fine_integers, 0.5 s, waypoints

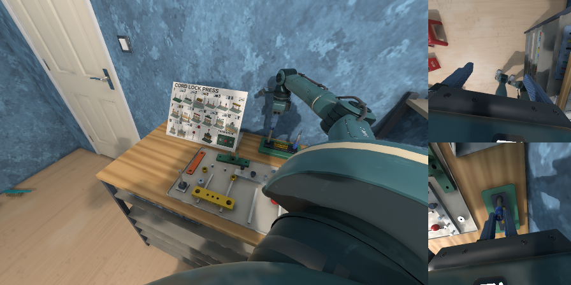R 376 -692 972, 0 0 -100, 44 -90 0, 18. L 365 301 1076, 17 3 -98, 17 -99 0, 110. Base. Head -42 38. Camera 93 -58 1356, 58 -53 -62, -67 -74 0
37636,-69174,97174,-30604,-7026,33,1772,36484,30058,107641,-31029,-2643,-2696,10953,0,0,0,-7335,6657

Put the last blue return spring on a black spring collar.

37727,-69153,94581,-30608,-7022,31,0,36484,30058,107636,-31029,-2644,-2697,10953,-3,0,-2,-7321,6657
